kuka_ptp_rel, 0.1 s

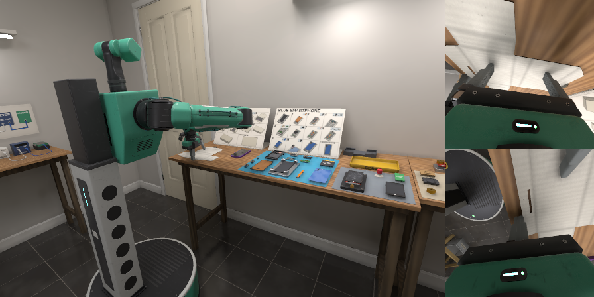R joints 80 27 -100 119 -104 82 5, 423 -47 16, 0 0 -100, 100 -1 0, 0. L joints 81 35 -101 100 95 -48 -30, 566 34 17, 1 -51 -86, 100 1 0, 110. Torso joints 586. Base. Camera -501 -982 449, 77 58 -28, 58 -81 -7

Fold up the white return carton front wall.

R: PTP_REL {A1 0.33, A2 -0.06, A3 0.31, A4 -0.17, A5 0.52, A6 0.22, A7 -0.22}
L: GRIP(110.0)
